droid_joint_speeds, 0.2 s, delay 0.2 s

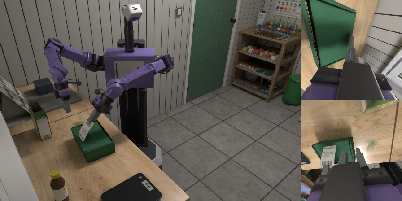R joints 145 46 37 91 -28 -90 110, 547 -303 186, 12 7 -99, -84 -53 -14, 28. L joints 116 0 63 67 -43 -38 97, 620 -164 164, 38 -60 -70, 38 -59 71, 0. Torso joints 706. Base. Camera 1636 138 904, -85 0 -52, 0 100 1

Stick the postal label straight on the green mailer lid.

[-0.34, -0.37, 0.10, -0.39, 0.29, -0.03, -0.05, 0.70, 0.04, 0.32, -0.25, 0.63, -0.42, 0.84, -0.07, 1.00, 0.000, 0.000, 0.000, 0.00]
